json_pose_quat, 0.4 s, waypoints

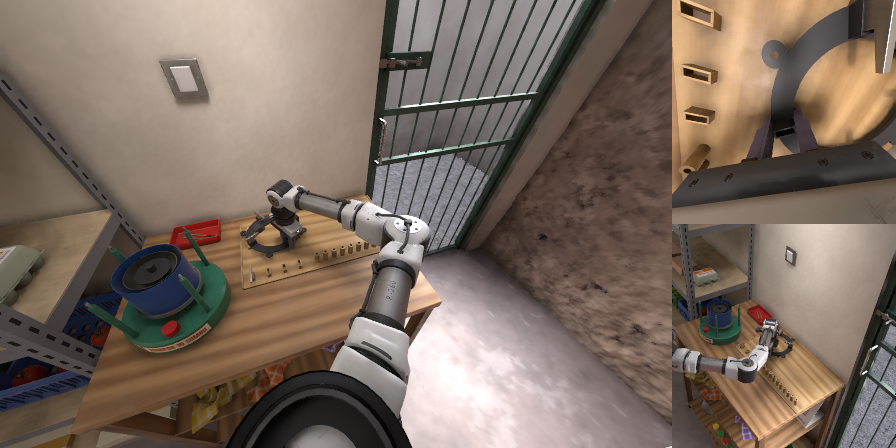R 810 66 24, 8 5 -100, 76 64 10, 27. Base. Camera 252 -13 617, 72 -12 -68, -16 -99 0
{"arm": {"position": [0.810, 0.066, 0.024], "rotation": [0.028, 0.424, 0.904, 0.041], "gripper": 0.027}, "base": [0.000, 0.000, 0.000]}

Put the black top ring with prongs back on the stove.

{"arm": {"position": [0.797, 0.083, 0.181], "rotation": [0.027, 0.382, 0.923, 0.044], "gripper": 0.000}}
